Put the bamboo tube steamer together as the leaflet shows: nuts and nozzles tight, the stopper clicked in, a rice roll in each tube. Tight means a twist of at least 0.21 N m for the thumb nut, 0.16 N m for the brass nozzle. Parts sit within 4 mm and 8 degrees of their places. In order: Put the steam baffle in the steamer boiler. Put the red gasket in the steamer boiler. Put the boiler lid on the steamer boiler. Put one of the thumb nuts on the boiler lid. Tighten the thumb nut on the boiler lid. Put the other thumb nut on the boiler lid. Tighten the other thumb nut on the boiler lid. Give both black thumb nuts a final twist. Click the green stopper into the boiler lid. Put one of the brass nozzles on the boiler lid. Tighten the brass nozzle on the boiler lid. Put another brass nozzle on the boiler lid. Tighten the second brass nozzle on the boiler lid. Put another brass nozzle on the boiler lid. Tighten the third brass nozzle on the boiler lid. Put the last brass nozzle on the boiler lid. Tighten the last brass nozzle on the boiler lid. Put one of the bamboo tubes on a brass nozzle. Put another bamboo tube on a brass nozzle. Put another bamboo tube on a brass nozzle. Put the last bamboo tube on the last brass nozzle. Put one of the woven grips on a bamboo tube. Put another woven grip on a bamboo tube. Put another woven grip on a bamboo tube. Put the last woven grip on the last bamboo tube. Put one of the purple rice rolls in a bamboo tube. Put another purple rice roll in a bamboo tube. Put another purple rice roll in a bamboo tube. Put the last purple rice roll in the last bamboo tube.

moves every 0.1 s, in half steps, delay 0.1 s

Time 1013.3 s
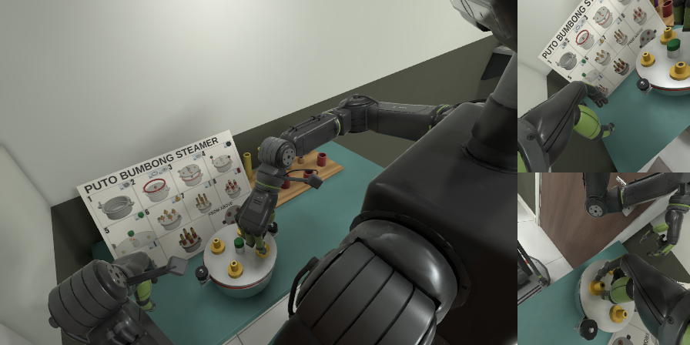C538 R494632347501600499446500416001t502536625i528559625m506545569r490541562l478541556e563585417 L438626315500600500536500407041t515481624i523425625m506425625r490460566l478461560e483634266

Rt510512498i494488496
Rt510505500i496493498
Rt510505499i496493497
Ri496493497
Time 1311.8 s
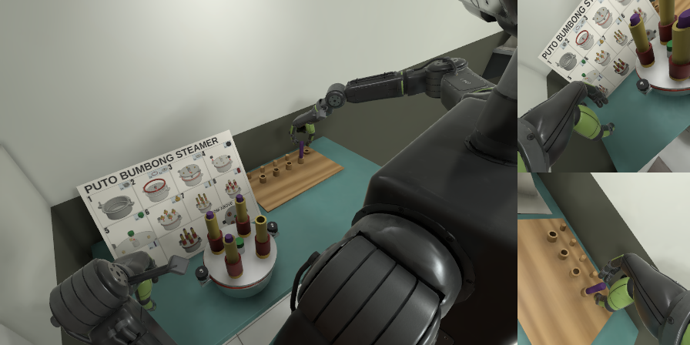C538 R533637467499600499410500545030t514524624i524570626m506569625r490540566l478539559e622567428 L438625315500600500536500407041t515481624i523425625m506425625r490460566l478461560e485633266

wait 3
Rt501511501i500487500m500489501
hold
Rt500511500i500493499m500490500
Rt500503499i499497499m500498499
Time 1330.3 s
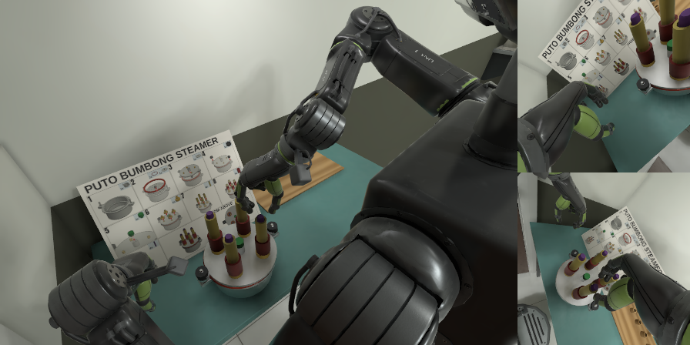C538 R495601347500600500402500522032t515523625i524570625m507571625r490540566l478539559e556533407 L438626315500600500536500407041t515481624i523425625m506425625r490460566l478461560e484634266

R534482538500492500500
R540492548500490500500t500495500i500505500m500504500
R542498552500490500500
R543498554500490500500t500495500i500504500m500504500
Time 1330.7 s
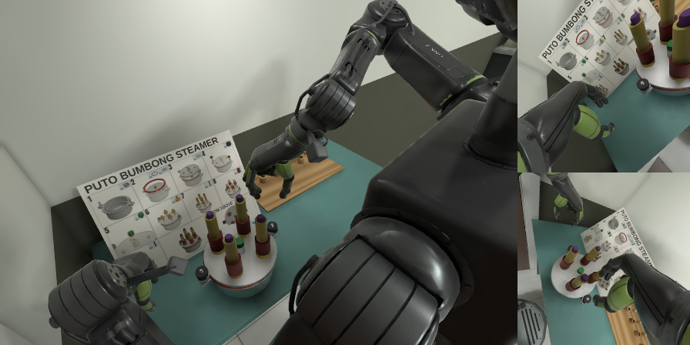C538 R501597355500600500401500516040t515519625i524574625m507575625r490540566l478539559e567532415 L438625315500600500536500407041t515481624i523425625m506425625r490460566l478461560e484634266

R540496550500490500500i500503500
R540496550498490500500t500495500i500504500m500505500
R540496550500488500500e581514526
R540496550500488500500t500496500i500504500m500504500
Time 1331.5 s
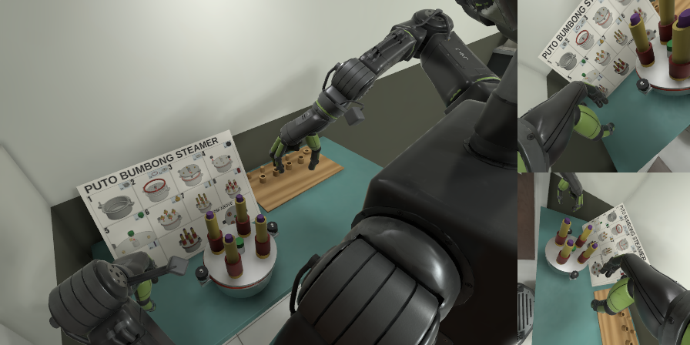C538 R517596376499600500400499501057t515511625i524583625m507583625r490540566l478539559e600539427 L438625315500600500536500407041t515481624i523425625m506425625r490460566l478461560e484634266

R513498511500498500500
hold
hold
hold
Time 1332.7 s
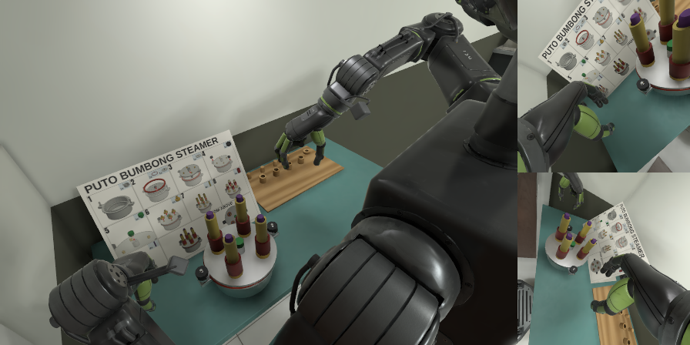C538 R520596380499600500400499499060t515509625i524584625m507584625r490540566l478539559e605541427 L438625315500600500536500407041t515481624i523425625m506425625r490460566l478461560e484634266

done
